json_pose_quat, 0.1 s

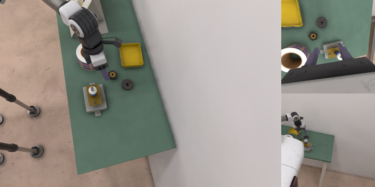R 721 -49 150, 18 -26 -95, 6 -96 27, 63. Camera 683 -390 805, 22 31 -92, 96 -25 15
{"arm": {"position": [0.721, -0.049, 0.150], "rotation": [0.133, 0.986, 0.042, 0.087], "gripper": 0.063}}

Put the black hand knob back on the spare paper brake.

{"arm": {"position": [0.745, -0.027, 0.119], "rotation": [0.077, 0.965, 0.248, 0.033]}}
